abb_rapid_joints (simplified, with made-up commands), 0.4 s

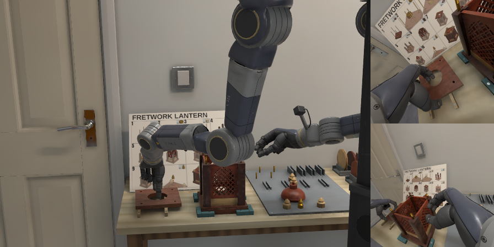R joints -16 -34 -7 106 -68 -8 123, 374 -56 185, 47 65 -59, 87 -45 20, 15, tips 15 32 124, 23 61 126, 6 62 126, -10 40 66, -22 39 60. L joints 12 21 -1 60 28 -53 -49, 557 220 61, 0 0 -100, -89 45 0, 58, tips 15 -10 125, 23 -83 126, 6 -83 125, -10 -40 66, -22 -39 60. Torso joints 771. Base. Camera -661 887 581, 82 -53 -21, -54 -84 -3
T_ROB_R: MoveAbsJ [-16.0,-33.6,-7.2,106.0,-67.7,-8.1,122.6], v10, fine, tool0;
T_ROB_R: g_MoveTo 14.6;
T_ROB_R: Set_thumb [14.7,31.9,124.3];
T_ROB_R: Set_index [23.5,61.4,125.6];
T_ROB_R: Set_middle [6.4,61.5,125.6];
T_ROB_R: Set_ring [-10.1,40.3,66.3];
T_ROB_R: Set_little [-21.5,38.8,59.9];
T_ROB_L: MoveAbsJ [11.6,21.1,-0.9,59.8,27.5,-53.3,-48.6], v10, fine, tool0;
T_ROB_L: g_MoveTo 58.1;
T_ROB_L: Set_thumb [15.2,-10.2,124.6];
T_ROB_L: Set_index [23.5,-83.5,125.5];
T_ROB_L: Set_middle [6.1,-83.2,125.3];
T_ROB_L: Set_ring [-9.9,-40.1,65.6];
T_ROB_L: Set_little [-21.7,-38.8,59.9];
Set_torso [771.2];
Set_base [0.0,0.0,0.0];

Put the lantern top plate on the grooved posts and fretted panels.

T_ROB_R: MoveAbsJ [11.6,-36.9,-13.4,101.9,-76.6,14.9,121.7], v300, fine, tool0;
T_ROB_R: g_MoveTo 14.8;
T_ROB_R: Set_thumb [14.6,31.9,124.3];
T_ROB_R: Set_index [23.5,61.5,125.6];
T_ROB_R: Set_middle [6.4,61.6,125.5];
T_ROB_R: Set_little [-21.3,38.7,59.9];
T_ROB_L: MoveAbsJ [11.6,21.1,-0.9,60.0,27.5,-53.5,-48.4], v10, fine, tool0;
T_ROB_L: g_MoveTo 58.3;
T_ROB_L: Set_thumb [15.3,-9.9,124.6];
T_ROB_L: Set_index [23.5,-83.6,125.5];
T_ROB_L: Set_middle [6.0,-83.3,125.3];
T_ROB_L: Set_ring [-9.9,-40.2,65.5];
T_ROB_L: Set_little [-21.5,-38.8,60.0];
Set_torso [770.3];
Set_base [-0.1,0.0,0.0];
